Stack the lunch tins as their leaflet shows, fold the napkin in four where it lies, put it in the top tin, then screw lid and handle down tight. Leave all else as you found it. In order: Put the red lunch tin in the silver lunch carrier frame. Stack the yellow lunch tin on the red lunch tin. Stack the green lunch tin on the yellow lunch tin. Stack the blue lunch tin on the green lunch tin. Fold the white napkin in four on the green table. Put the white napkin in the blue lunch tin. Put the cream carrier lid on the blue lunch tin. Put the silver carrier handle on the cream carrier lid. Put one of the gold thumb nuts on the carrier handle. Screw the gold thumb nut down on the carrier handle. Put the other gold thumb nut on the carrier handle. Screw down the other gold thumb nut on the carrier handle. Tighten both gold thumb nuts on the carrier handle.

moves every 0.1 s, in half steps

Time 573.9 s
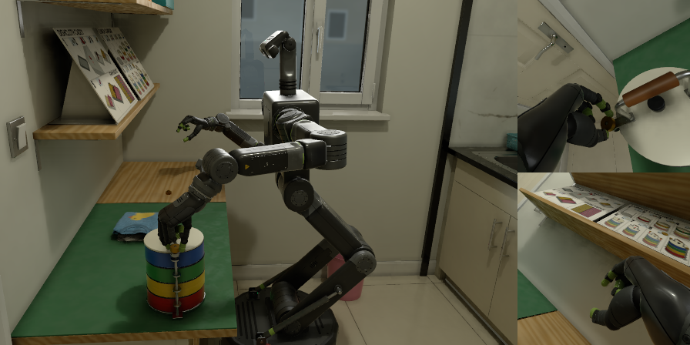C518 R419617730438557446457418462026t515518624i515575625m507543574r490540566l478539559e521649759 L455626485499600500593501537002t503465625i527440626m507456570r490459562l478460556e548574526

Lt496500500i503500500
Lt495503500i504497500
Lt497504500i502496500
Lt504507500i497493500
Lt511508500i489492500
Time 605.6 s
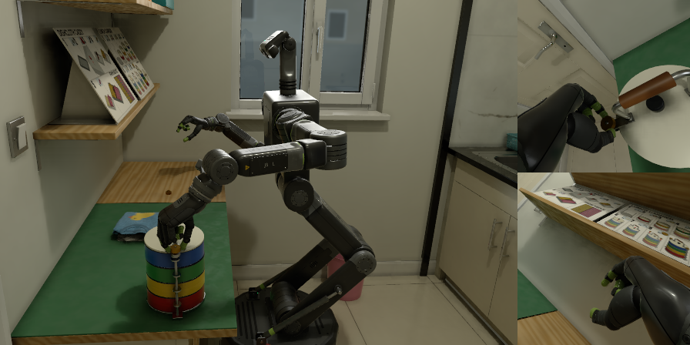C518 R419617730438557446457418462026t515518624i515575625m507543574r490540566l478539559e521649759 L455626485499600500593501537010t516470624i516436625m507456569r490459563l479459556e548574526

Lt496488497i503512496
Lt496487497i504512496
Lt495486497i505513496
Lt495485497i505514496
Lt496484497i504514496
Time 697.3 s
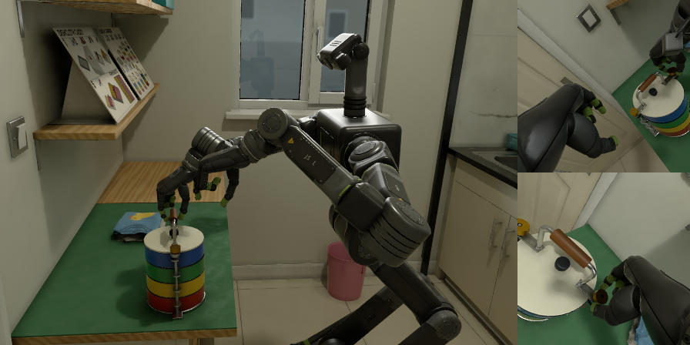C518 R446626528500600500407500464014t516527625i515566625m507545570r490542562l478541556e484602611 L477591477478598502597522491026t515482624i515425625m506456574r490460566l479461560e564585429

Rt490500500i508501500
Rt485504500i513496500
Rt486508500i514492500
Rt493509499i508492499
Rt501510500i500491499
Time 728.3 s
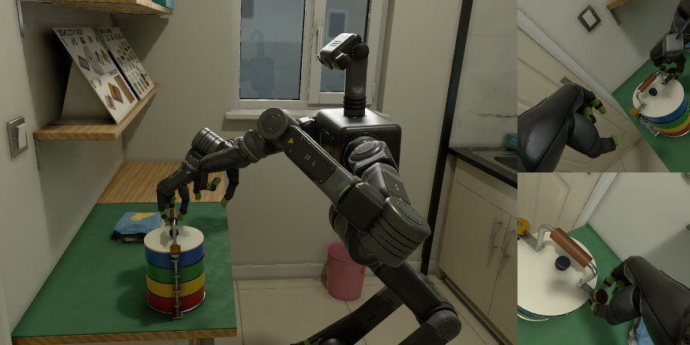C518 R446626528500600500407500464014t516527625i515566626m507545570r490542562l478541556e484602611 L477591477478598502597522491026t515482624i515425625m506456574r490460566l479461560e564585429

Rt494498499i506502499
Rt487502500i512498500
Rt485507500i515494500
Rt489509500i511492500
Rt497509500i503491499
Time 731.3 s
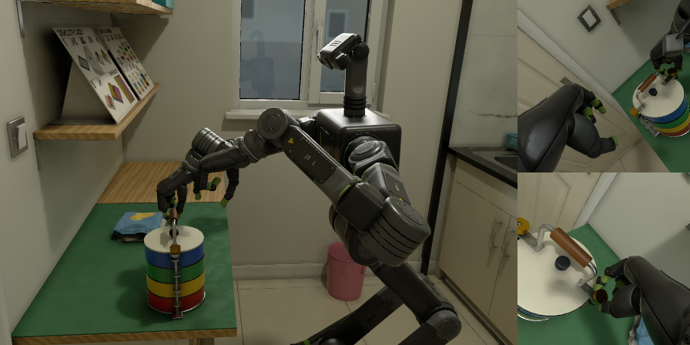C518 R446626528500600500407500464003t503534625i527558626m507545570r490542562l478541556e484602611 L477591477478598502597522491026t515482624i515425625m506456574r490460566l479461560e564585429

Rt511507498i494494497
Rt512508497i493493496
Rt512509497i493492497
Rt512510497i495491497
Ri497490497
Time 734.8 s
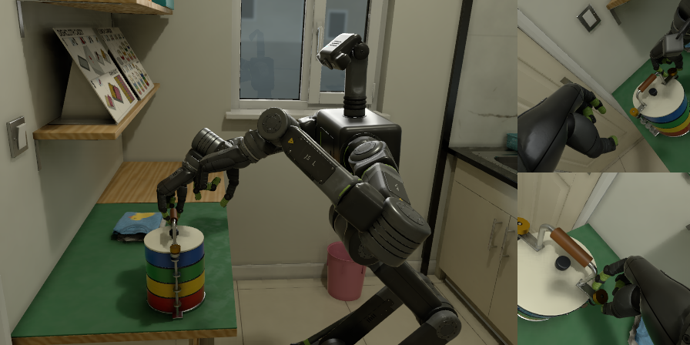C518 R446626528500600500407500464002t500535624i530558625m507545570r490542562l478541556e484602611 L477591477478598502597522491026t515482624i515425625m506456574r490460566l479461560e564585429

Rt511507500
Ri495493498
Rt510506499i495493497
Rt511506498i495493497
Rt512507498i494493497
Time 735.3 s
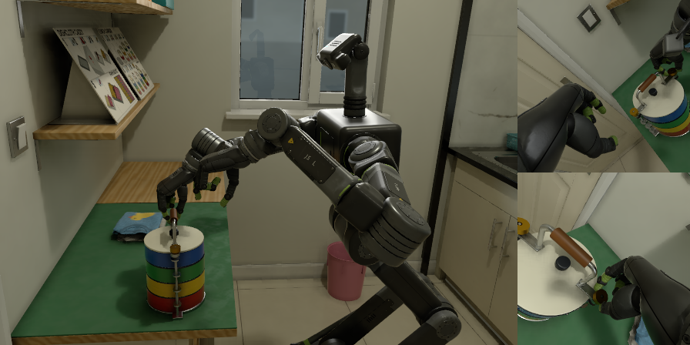C518 R446626528500600500407500464005t503533625i526559625m507545570r490542562l478541556e484602611 L477591477478598502597522491026t515482624i515425625m506456574r490460566l479461560e564585429

Rt513508497i494493496
Rt513509497i494492496
Rt511511497i495491497
Rt509512497
Rt504500500i497501500
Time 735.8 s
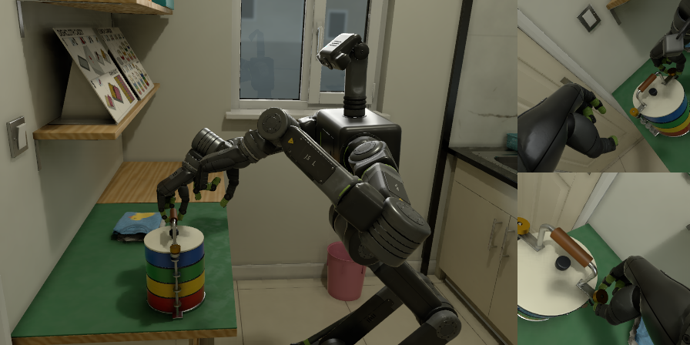C518 R446626528500600500407500463010t514529625i516564625m507545570r490542562l478541556e484603611 L477591477478598502597522491026t515482624i515425625m506456574r490460566l479461560e564585429

Rt502497500i498503500
R502498502t502495500i499505500
Rt498497500i502503500
Rt491500500i509501500
Rt485504500i514496500
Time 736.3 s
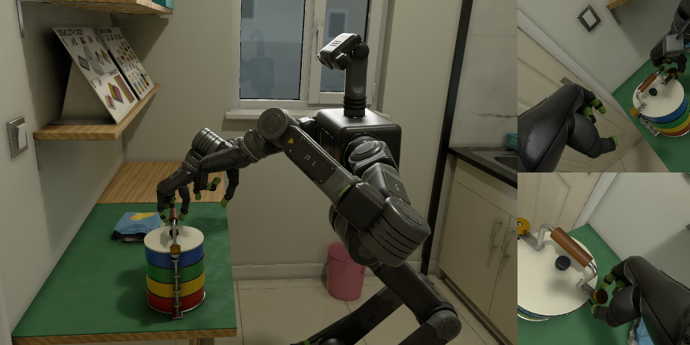C518 R446626528500600500407500464017t513525625i518568626m507545570r490542562l478541556e484603611 L477591477478598502597522491026t515482624i515425625m506456574r490460566l479461560e564585429

Rt485508499i514493499
Rt492508499i507492499
Rt501510500i499491499
Rt507511500i494489498
Rt509511499i493489497
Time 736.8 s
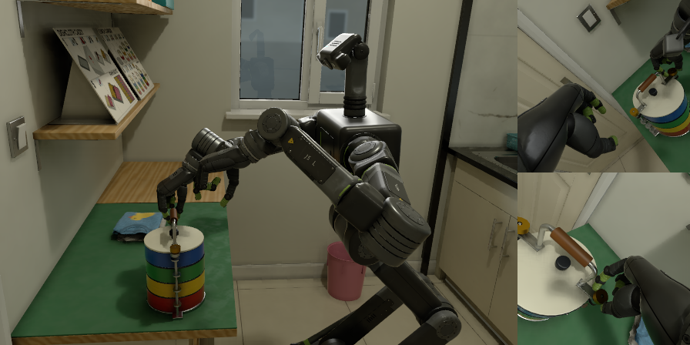C518 R446626528500600500407500464002t500534625i530558625m507545570r490542562l478541556e484603611 L477591477478598502597522491026t515482624i515425625m506456574r490460566l479461560e564585429

Rt510507500i495493498
Rt510506499
Rt511506499i495493497
Rt511507498i494493497
Rt512507497i493493496
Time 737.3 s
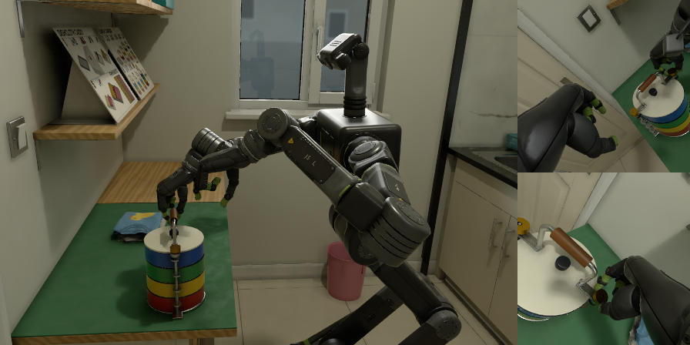C518 R446626528500600500407500464005t504532625i525560626m507545570r490542562l478541556e484603611 L477591477478598502597522491026t515482624i515425625m506456574r490460566l479461560e564585429

Rt513509497i494492496
Rt512510497i495491496
Rt511511497i497490497
Ri498490497
Rt503498500i498502500
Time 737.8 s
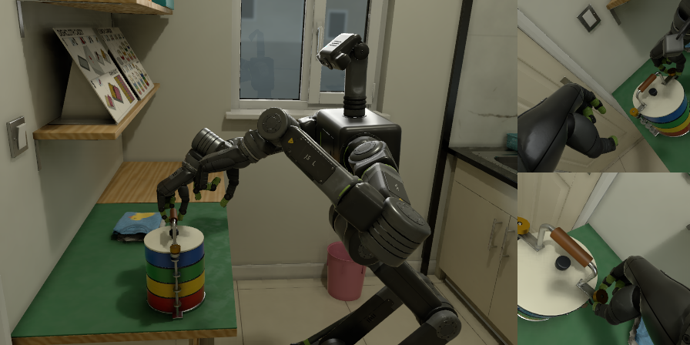C518 R446626528500600500407500464010t514529625i516563625m507545570r490542562l478541556e484603611 L477591477478598502597522491026t515482624i515425625m506456574r490460566l479461560e564585429

Rt501495500i498505500
Rt499496500i501504500
Rt493498500i506502500
R502498502t487503500i512498500
Rt485507500i514494500
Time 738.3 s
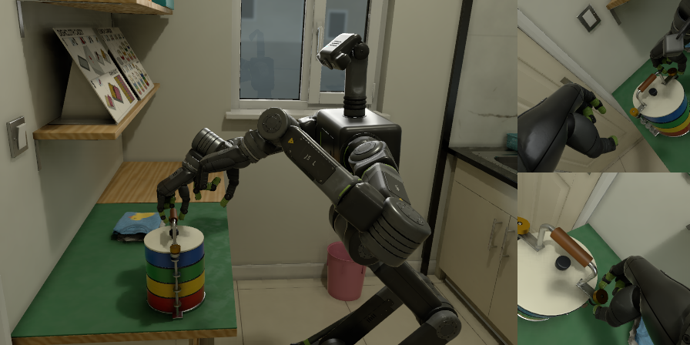C518 R446626528500600500407500464016t509525625i522567625m507545570r490542562l478541556e484603611 L477591477478598502597522491026t515482624i515425625m506456574r490460566l479461560e564585429

Rt489508499i510492499
Rt498509499i503492499
Rt505510499i496490498
Rt509511499i493489497
Rt510507500i495492498
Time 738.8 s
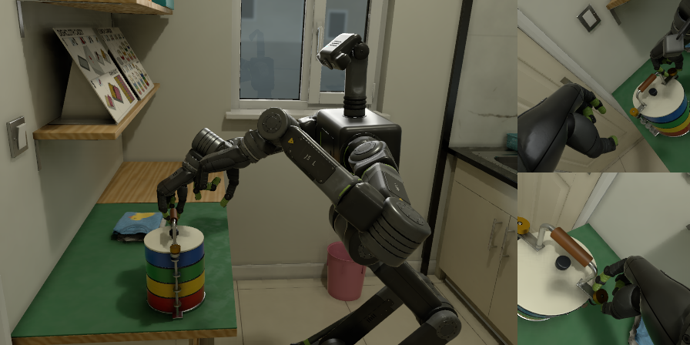C518 R446626528500600500407500464002t501535624i529557625m507545570r490542562l478541556e484603611 L477591477478598502597522491026t515482624i515425625m506456574r490460566l479461560e564585429

Ri496493498
hold
Rt509507499i496493497
hold
Rt510507499i496493497
Ri496493497
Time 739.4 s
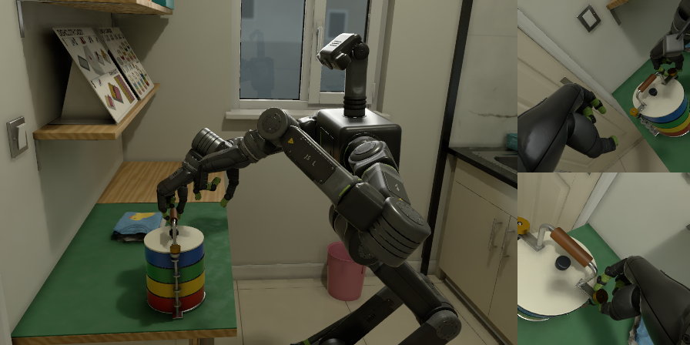C518 R446626528500600500407500464004t503533625i527559625m507545570r490542562l478541556e484603611 L477591477478598502597522491026t515482624i515425625m506456574r490460566l479461560e564585429

hold
hold
Rt500500499i500501500
Rt498497500i502504500
Ri503504500
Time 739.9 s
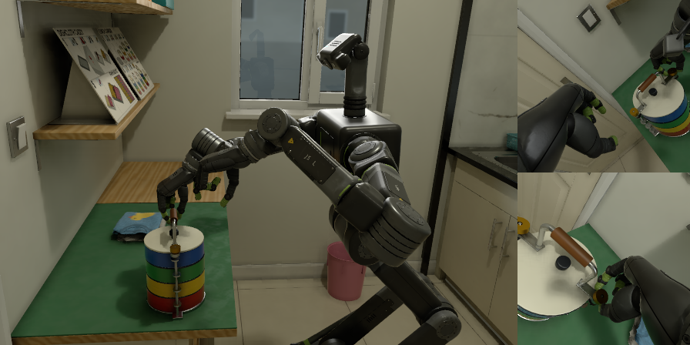C518 R446626528500600500407500464008t503531624i526562625m507545570r490542562l478541556e484603611 L477591477478598502597522491026t515482624i515425625m506456574r490460566l479461560e564585429

Rt497499500i503502500
Rt497501500i504499500
Rt496503500i503497500
Ri503497500
Rt500504500i500496500
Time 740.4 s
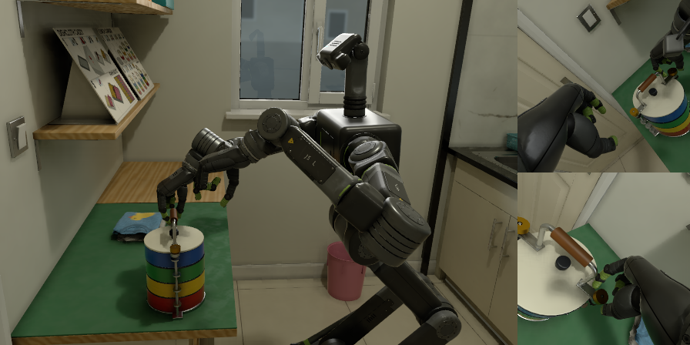C518 R446626528500600500407500464007t498532625i532561625m507545570r490542562l478541556e484603611 L477591477478598502597522491026t515482624i515425625m506456574r490460566l479461560e564585429

Rt505507499i496493498
Rt509510499i493489497
Rt511507500i494492498
hold
hold
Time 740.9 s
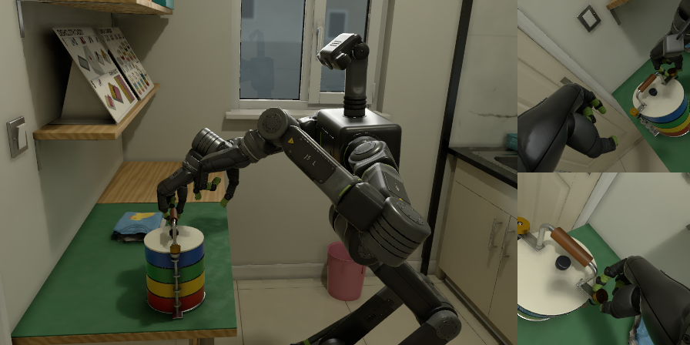C518 R446626528500600500407500464002t501534625i528557625m507545570r490542562l478541556e484603611 L477591477478598502597522491026t515482624i515425625m506456574r490460566l479461560e564585429

Ri497493497
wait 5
Rt507511498i496491497
Rt504507499i498495498
Rt499501499i502500499
Rt496498500i504503500
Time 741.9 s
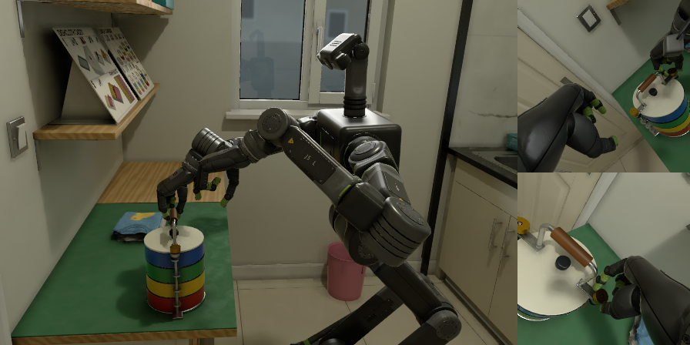C518 R446626528500600500407500464003t501533624i529558624m507545570r490542562l478541556e484603611 L477591477478598502597522491026t515482624i515425625m506456574r490460566l479461560e564585429

Rt499496500i502505501
Rt505494500i496508501
Rt511493500i489508500
Rt513494500i487505500
Rt499501500i501499500
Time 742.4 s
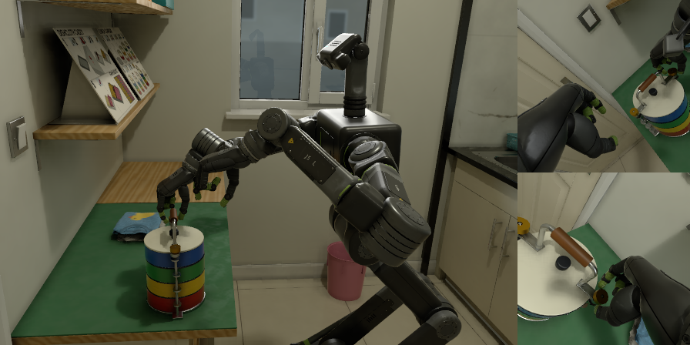C518 R446626528500600500407500464016t511525625i519568625m507545570r490542562l478541556e484603611 L477591477478598502597522491026t515482624i515425625m506456574r490460566l479461560e564585429

Rt502500500i498501500m500499503r500499501l500499501
Rt504499500i496501500m499499504r500500502l500500502
Rt507501500i492504500m499499504r500498504l501499504
Rt504508500i496498500l501499503
Rt501507500i498495500
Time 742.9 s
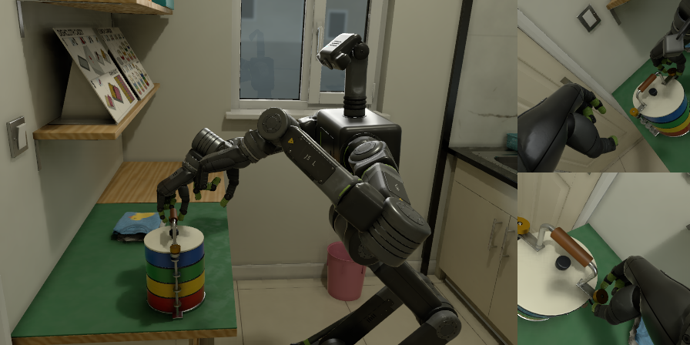C518 R446626528500600500407500464013t514528625i515568626m506543574r490540566l479539560e484603611 L477591477478598502597522491026t515482624i515425625m506456574r490460566l479461560e564585429

Rt501502499
Ri500494500
Rt501508498i501496499
Rt501514497i501492497m500500498r500500498l500500498
Rt501517496i501491497m500500497r500500497l501500497
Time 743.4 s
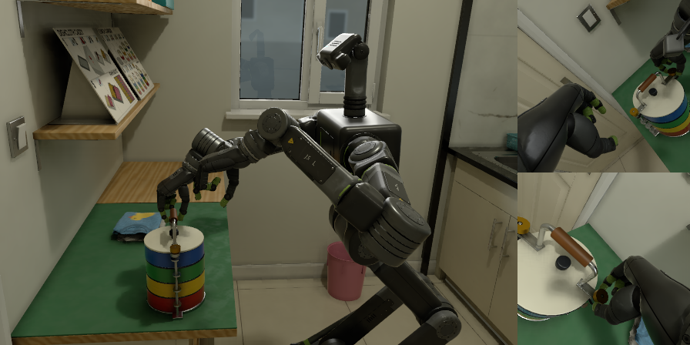C518 R446626528500600500407500464011t514529625i515565625m506544573r490540565l479539559e484603611 L477591477478598502597522491026t515482624i515425625m506456574r490460566l479461560e564585429

R502498502500500500500m500500497
Rt501514497m500500497r500500497l501501497
Rm500500497r500500497
Rt502514496i501490497m500500497l500500498
Rt502514496m500500497r500501497l500500498
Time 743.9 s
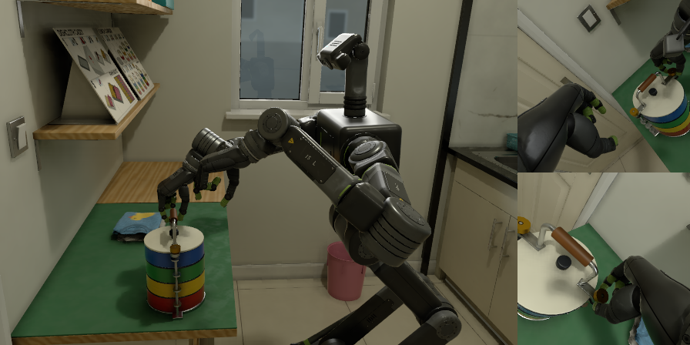C518 R446626528500600500407500463010t514530625i515565625m506544568r490540561l479540555e484603611 L477591477478598502597522491026t515482624i515425625m506456574r490460566l479461560e564585429

hold
Rm500500497r500501497l500501498
hold
Rm500500497r500501498l500501498
hold
hold
